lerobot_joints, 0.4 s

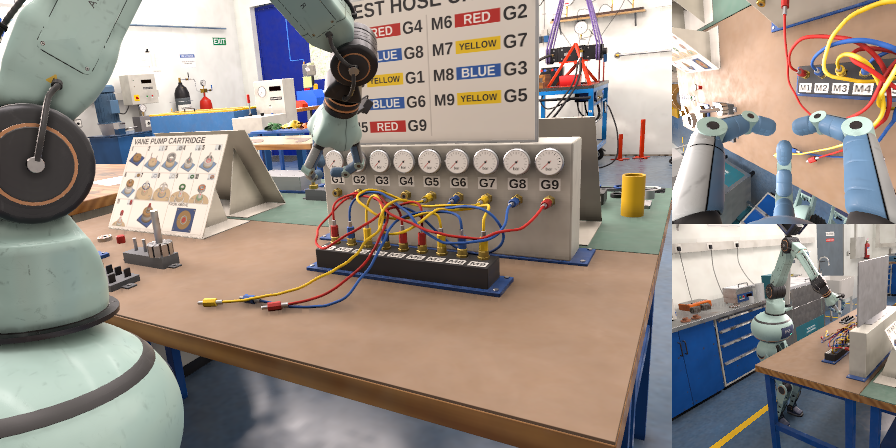R joints 18 21 108 55 50 66, 506 -7 1017, 30 53 -80, -43 -67 -61, 22, tips 0 -19 133, 16 9 133, -16 10 132. Torso joints 280. Base. Camera -315 -592 1179, 80 55 -25, 55 -83 -9
{"j1.pos": 17.6, "j2.pos": 20.5, "j3.pos": 108.1, "j4.pos": 54.6, "j5.pos": 49.9, "j6.pos": 66.2, "grip.pos": 15, "thumb_x.pos": 0.0, "thumb_y.pos": -18.6, "thumb_z.pos": 132.9, "index_x.pos": 16.4, "index_y.pos": 9.1, "index_z.pos": 132.8, "middle_x.pos": -16.3, "middle_y.pos": 9.7, "middle_z.pos": 132.2, "t1.pos": 280.0, "forward.pos": 0.0, "left.pos": 0.0, "turn_left.pos": 0.0}

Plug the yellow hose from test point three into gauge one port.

{"j1.pos": 15.0, "j2.pos": 20.9, "j3.pos": 111.3, "j4.pos": 48.0, "j5.pos": 51.6, "j6.pos": 55.7, "grip.pos": 15, "thumb_x.pos": 0.0, "thumb_y.pos": -18.9, "thumb_z.pos": 133.0, "index_x.pos": 17.1, "index_y.pos": 9.6, "index_z.pos": 133.0, "middle_x.pos": -16.2, "middle_y.pos": 9.8, "middle_z.pos": 132.3, "t1.pos": 280.0, "forward.pos": 0.0, "left.pos": 0.0, "turn_left.pos": 0.0}
